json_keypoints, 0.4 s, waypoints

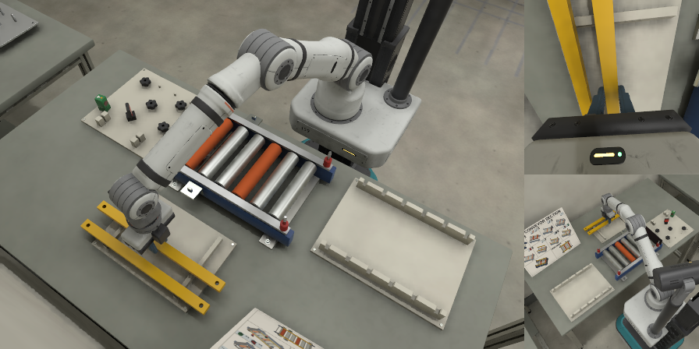R 743 -122 867, 0 -1 -100, -100 -2 0, 23. Base. Camera 911 269 1722, -46 -29 -84, -56 83 2
{"arm": {"points": [742.7, -121.0, 986.7, 764.8, -121.4, 866.8, 721.6, -122.5, 866.6]}, "base": [0.0, 0.0, 0.000]}

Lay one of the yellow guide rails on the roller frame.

{"arm": {"points": [616.2, -85.0, 1065.7, 632.9, -85.5, 945.8, 600.2, -86.2, 945.7]}}
